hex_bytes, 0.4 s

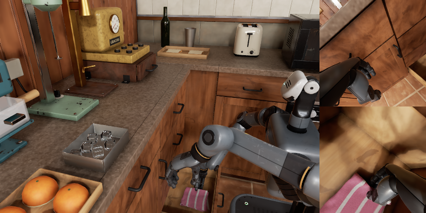R 231 1155 1117, -22 79 -57, 19 61 77, 12, tips 17 32 123, 25 61 124, 6 61 124, -14 61 121. L 79 576 595, 8 100 -2, 95 -8 -29, 42, tips 17 -17 123, 26 -76 125, 6 -76 125, -15 -76 121. Camera 1301, 0 44 90, 100 1 0

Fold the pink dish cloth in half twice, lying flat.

8047FF7F17CF7E8811B678007C07FF7FB83A7FE8008397FE7F884680280080080080080080090A800800800800800800800800800800800800
